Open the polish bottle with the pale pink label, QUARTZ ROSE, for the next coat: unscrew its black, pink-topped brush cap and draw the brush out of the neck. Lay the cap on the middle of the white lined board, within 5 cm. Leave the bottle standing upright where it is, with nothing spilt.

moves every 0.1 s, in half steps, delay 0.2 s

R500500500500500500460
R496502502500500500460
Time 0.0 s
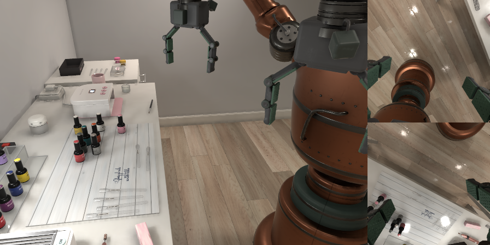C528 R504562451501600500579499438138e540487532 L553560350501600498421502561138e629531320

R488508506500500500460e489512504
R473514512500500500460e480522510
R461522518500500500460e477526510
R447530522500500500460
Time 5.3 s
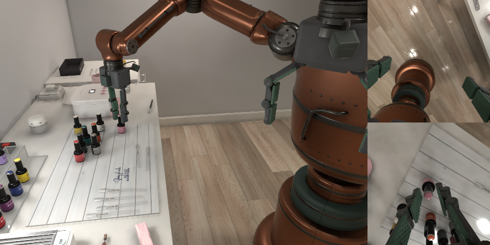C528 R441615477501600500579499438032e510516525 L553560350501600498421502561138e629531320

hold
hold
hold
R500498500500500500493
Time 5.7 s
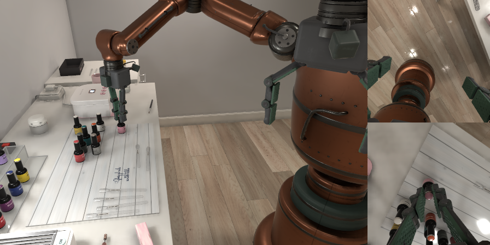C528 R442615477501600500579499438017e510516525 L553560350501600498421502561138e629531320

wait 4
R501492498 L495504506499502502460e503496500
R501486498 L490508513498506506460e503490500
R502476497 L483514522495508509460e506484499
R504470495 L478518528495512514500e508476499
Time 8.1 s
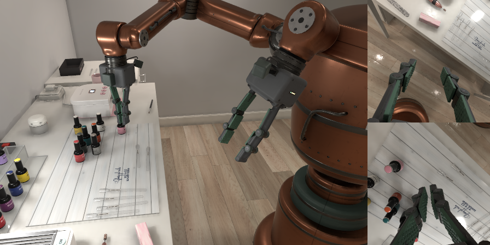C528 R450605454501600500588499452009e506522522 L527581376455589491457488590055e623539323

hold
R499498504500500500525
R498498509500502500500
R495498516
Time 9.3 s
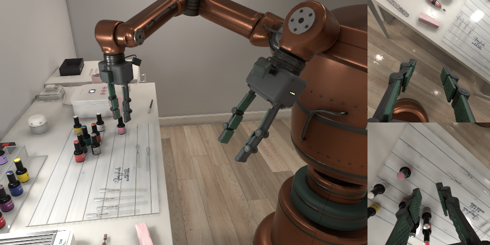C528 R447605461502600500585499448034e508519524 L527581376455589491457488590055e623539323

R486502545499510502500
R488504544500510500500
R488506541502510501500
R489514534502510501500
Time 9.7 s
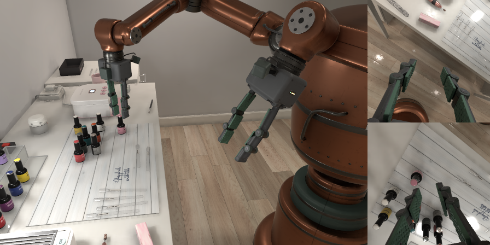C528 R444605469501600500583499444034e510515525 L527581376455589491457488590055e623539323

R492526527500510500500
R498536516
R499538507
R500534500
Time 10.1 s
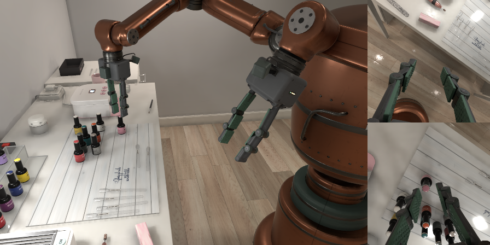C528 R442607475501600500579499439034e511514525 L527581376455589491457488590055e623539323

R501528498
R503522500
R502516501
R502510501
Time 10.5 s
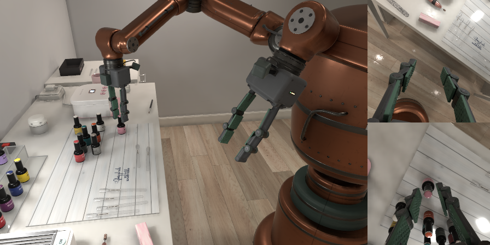C528 R442614476501600500578499438034e510516525 L527581376455589491457488590055e623539323

hold
hold
hold
R501498498500500500466
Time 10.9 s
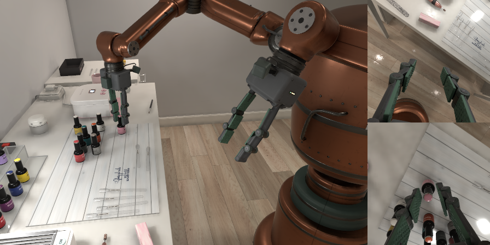C528 R442616476501600500578499438034e510517525 L527581376455589491457488590055e623539323

hold
hold
hold
hold
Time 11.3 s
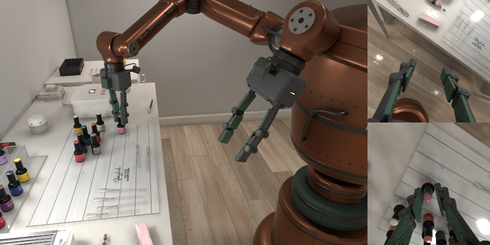C528 R442616476501600500578499438022e510517525 L527581376455589491457488590055e623539323

hold
hold
hold
hold
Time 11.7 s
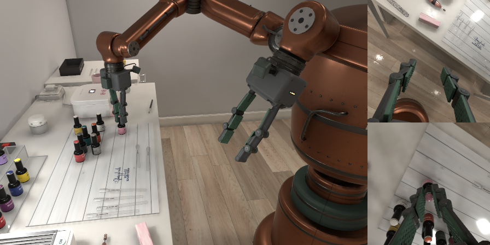C528 R442616476501600500578499438016e510517525 L527581376455589491457488590055e623539323

hold
R502496501
R502494501
R500492500
R500490500
R500490500
R500490500
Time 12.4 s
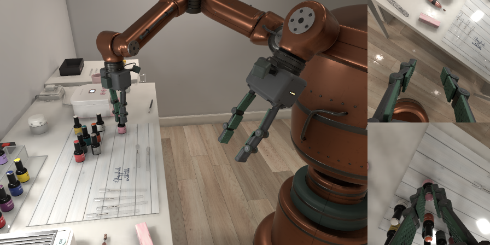C528 R442616476501600500578499438016e510516525 L527581376455589491457488590055e623539323

hold
R500494500
hold
hold
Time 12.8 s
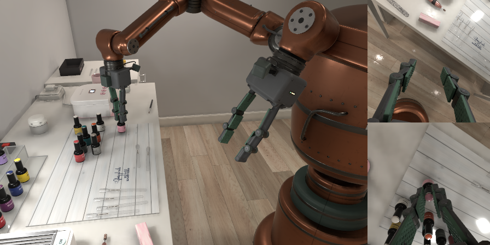C528 R442614476501600500578499438016e510516525 L527581376455589491457488590055e623539323

R504498495500498500500 L498502503499502502500
R504498488 L494506508499504504500
R507498478500496500500 L487512513498506506500
R508496471502494501500 L482516516497508510500
R510496462500492500500 L477520523496512512500
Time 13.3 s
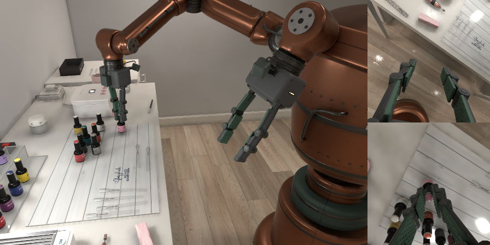C528 R442614475501600500579499439016e510516525 L526582377454588491458488590055e623540323

R511494453500490500500 L473524528495514514500
R512494446500490500500 L468528531493516515500
R513494441500490500500 L463530532494516518500
R514494440500488500500 L461532533492518519500
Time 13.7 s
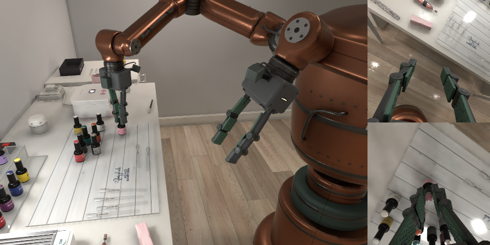C528 R444613470501600500581499442016e508518524 L523585380448585492464487593055e622543324

R514494440499488502500 L461532533492518519500
R514494440499488502500 L463534535492518519500
R514496440500488500500 L461532533494518521500
R515498438498488499500 L461534533492518519500
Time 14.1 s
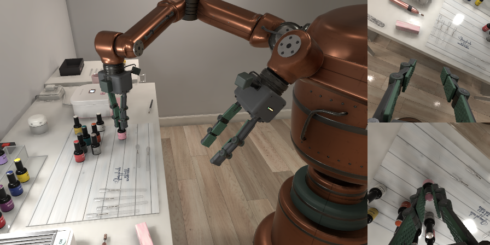C528 R446613460501600500585499447016e505523522 L516590386439579494475489596055e619549326

R516500437498488499500 L461534533492518519500e489538514
R515500438500488500500 L463534535494518518500
R514500437500488500500 L463534532495518519500
R512498439500490500500 L463534532495518519500
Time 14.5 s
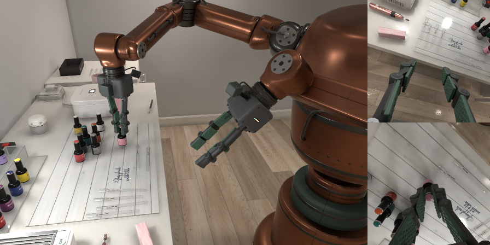C528 R448612449501600500588499453016e502529519 L509596391431572497486491599055e617556328

R512498436500490500500 L461534530492518519500
R512498439499490502500 L463534532492518519500
R515500438499488502500 L463534532492518519500
R518500441500488500500 L464534530492518519500e498546519
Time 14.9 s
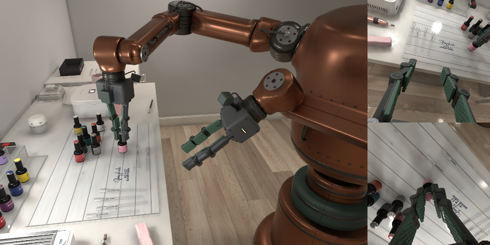C528 R450612439501600500591499459016e498536514 L503602397424564502497494600055e616563331

R521498440500488500500 L464534533494518521500e497544520
R524498443500488500500 L462534529495516519500e497546523
R527498445500488500500 L459536529498514516500
R531500448500490500500 L457536522501512516500
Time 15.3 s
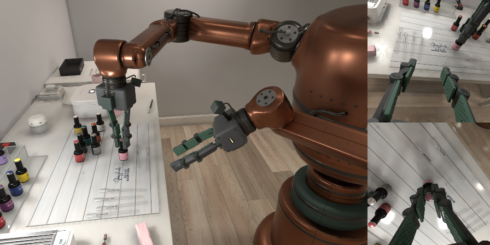C528 R453613429501600501594499465016e495541508 L496608402417556507508499600055e615571334

R532502449500490500500 L455536518502510514500
R535506451498492499500e491514470 L456536511503508512500
R534506456500492500500 L455532508501508511500
R532504462500494500500 L461526505503506510500
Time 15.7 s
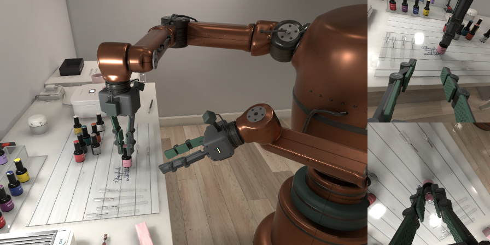C528 R458613420501600501596499471016e493545502 L489614406414548513516501599055e614579339

R527502468499494502500 L466522504503506510500
R522502474 L476516502
R518502484498496499500 L483512502
R512500491 L492506501500502503500
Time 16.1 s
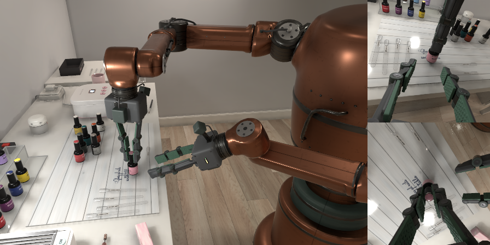C528 R463614413501600501597500475016e492547498 L481619407412543517520501598055e613586345

R506500495 L496502502
hold
hold
hold
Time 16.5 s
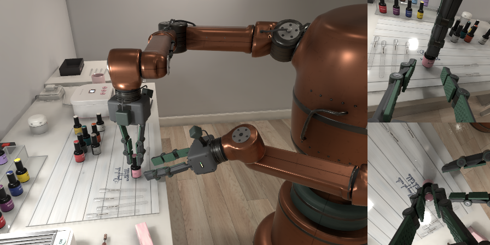C528 R465614411501600500597499477016e491548497 L479621408411541519521501598055e613588347

L500500500500500500491
L497502500502500501500
L494504501500500503500
R502500501 L492504501501500506500
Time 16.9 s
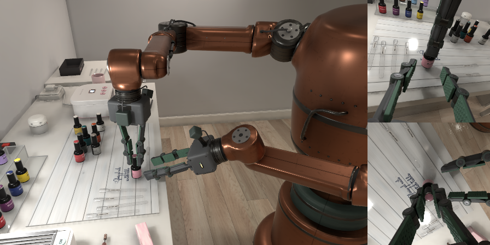C528 R465614410501600500597499477016e491548496 L479621408411541519521501598050e613588347

L489504501501500506500
L488504503502500507500
R502500501 L488506503
R500500500502500501500 L489506504501500506500
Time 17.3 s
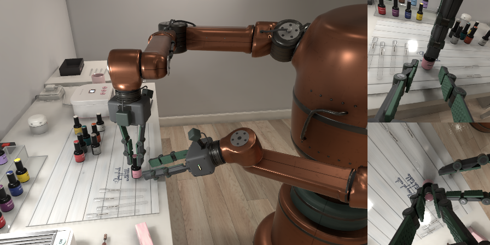C528 R465614411501600500597499477016e491548497 L477622408410539519521500598046e613590349

L488506503501500506500
R501500498 L488506503502500507500
L488506503502500507500
R502502501 L489506504502500507500
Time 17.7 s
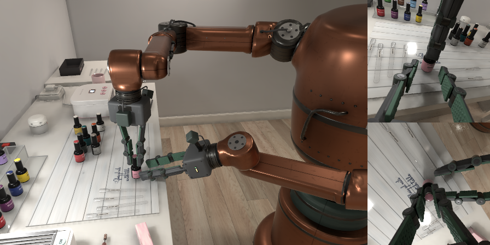C528 R465614411501600501597499477016e491549496 L475623408409536520521501598046e613594352

L490506503501498506500
R500502500 L490506503501498506500
L490506503501500506500
L488506503502500507500
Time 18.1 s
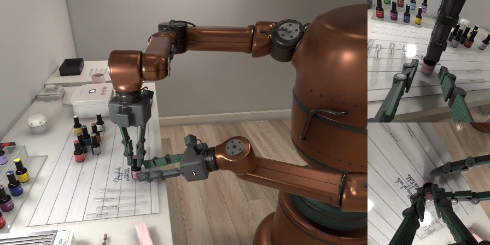C528 R465615411501600501597499477016e491549496 L473624409408533520521500598046e613598356

R503500500 L489506501502500507500
R503500500 L488504503502500507500
R502502501 L490506503501500506500e498518522
L489506501501500506500e500516523
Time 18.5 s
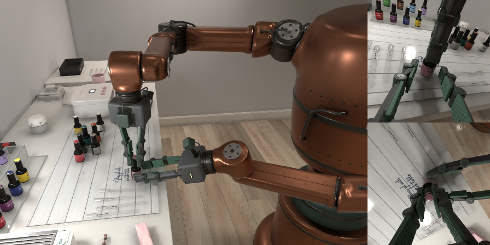C528 R465615410501600501597499477016e491549496 L471625410407529520521500598046e614602360

L489506504501500506500e500518526
L488506503501500506500e501520531
R502500501 L490506503501500506500e501520531
L489504501501500506500e501520531
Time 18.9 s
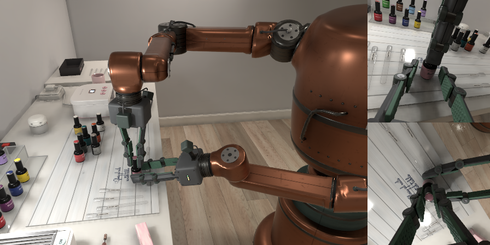C528 R465616411501600501597499477016e491549496 L469627410406526520521500598046e614604364

L493504502e502516524
R501500498 Le501510516
L500500500
L501500498502498501500
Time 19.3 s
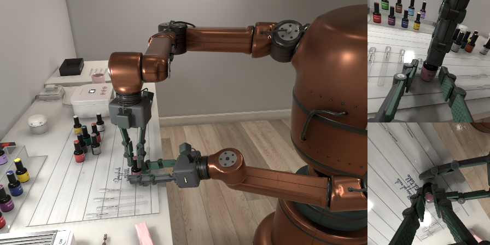C528 R465616411501600501597499477016e491549496 L467628410405524521521501598046e614608369

hold
hold
hold
hold
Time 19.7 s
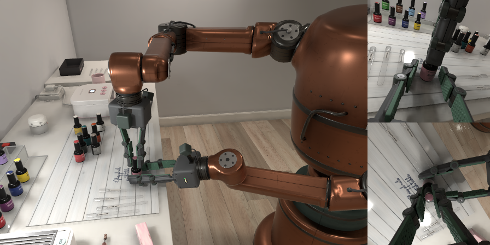C528 R465616410501600501597499477016e491549496 L467628410405523520521500598046e614609370

hold
L502498501
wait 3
L501498498500502500460
L501498498500502500460
L501498498500500500460
L502498501500500500460
L502498501500500500465
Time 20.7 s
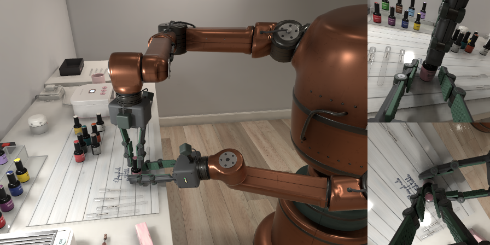C528 R465616410501600501597499477016e491549496 L467628410405523521521500598042e614609370

hold
hold
hold
hold
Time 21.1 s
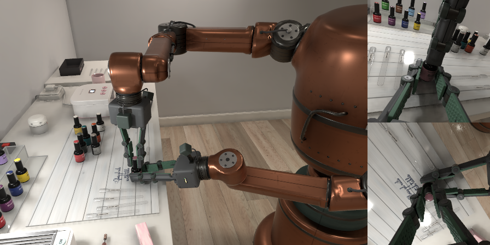C528 R465616411501600501597499477016e491549496 L467628410405523521521500598028e614608370

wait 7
R500498500500496500500
R500498500500482500500
R500498500500464500500
R500498500499452502500
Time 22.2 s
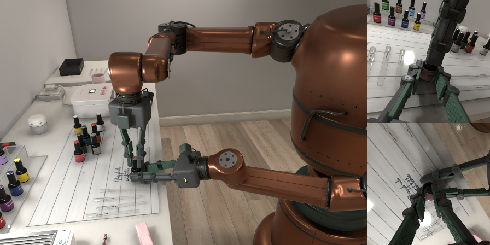C528 R465616411501600501597499477016e491549496 L467628410405523520521500598028e614608370

R503500500499446502500
R503500500500446500500
R501498498500446500500
R501498498500446500500 L500498500500500500500
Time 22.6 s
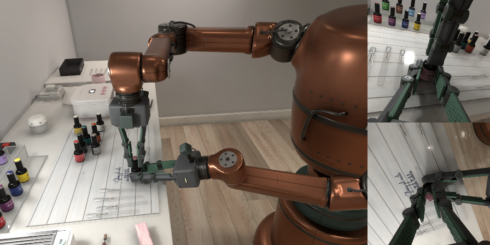C528 R465616411500600501600500500016e491549496 L467628410405523520521500598028e614609370

R500498500498446499500
R500498500498448499500
R503500500498448499500
R501500498499448502500
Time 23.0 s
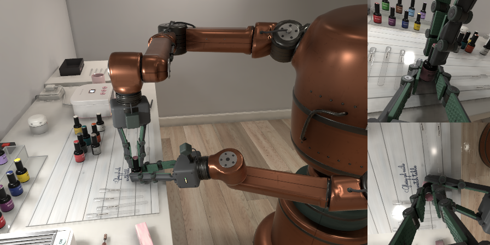C528 R465616411500600502595499532016e491550496 L467628410405523520521500598028e614609370

R501500498499448502500
R501498498500448500500
R500498500498458499500
R501500498498474499500
